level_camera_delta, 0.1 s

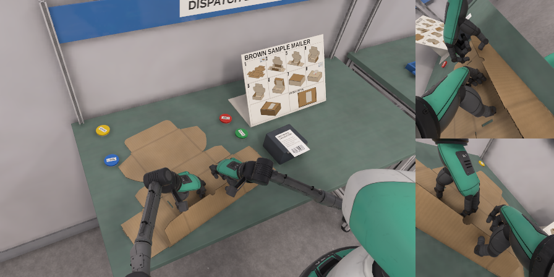R 109 903 607, -6 100 6, -68 -9 72, 25, tips 20 20 105, 16 75 108, 6 44 74, -10 40 66, -21 39 59. L 3 937 561, 0 100 2, -81 1 -59, 70, tips 15 -4 124, 21 -89 125, 4 -89 125, -12 -90 122, -27 -90 109. Base. Camera 1834, 5 74 67, 100 -7 0

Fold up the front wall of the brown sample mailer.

R500502500500501499501t499499500i500501500m500500500r500500501l501500500 L500514498498501500497t498495500i499500500m501497502r500500500l500498499
